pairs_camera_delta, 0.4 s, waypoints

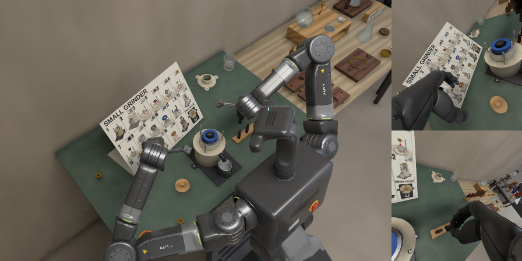R 182 -56 1375, 1 57 82, 16 -81 56, 4, tips 15 37 124, 25 55 126, 6 55 125, -10 42 56, -22 42 51. L -127 100 1245, 1 58 82, 18 80 -57, 68, tips 15 -5 124, 24 -88 125, 6 -88 125, -10 -40 66, -21 -39 60. Base. Camera 2078, -1 -57 -82

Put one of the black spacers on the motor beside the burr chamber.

R: position x=-56 y=+9 z=-72 rotation rx=-0.3 ry=-10.2 rz=-14.2 grip=-4 thumb thumb_x=+2 thumb_y=+12 thumb_z=-4 index index_x=-3 index_y=-8 index_z=-3 middle middle_x=+0 middle_y=-4 middle_z=-2 ring ring_x=+0 ring_y=+0 ring_z=+0 little little_x=+0 little_y=+0 little_z=+0 | L: position x=+0 y=+0 z=+0 grip=+1 thumb thumb_x=+0 thumb_y=+0 thumb_z=+0 index index_x=+0 index_y=+0 index_z=+0 middle middle_x=+0 middle_y=+0 middle_z=+0 ring ring_x=+0 ring_y=+0 ring_z=-1 little little_x=+0 little_y=+0 little_z=+0 | base forward=+0 left=+0 turn_left=+0.0
